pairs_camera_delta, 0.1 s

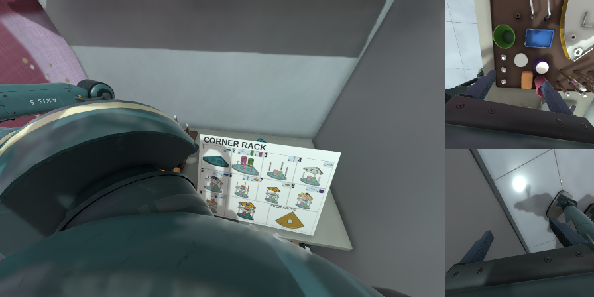R 236 923 415, 3 71 71, -94 -22 26, 110. L -332 1 544, 0 70 71, 31 -68 67, 90. Base. Head 52 46. Camera 1384, 0 -70 -72

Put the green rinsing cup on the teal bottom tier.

R: position x=+0 y=+0 z=+0 | L: position x=-11 y=+7 z=-2 rotation rx=+0.0 ry=+0.0 rz=-0.1 | base forward=+0 left=+0 turn_left=+0.0
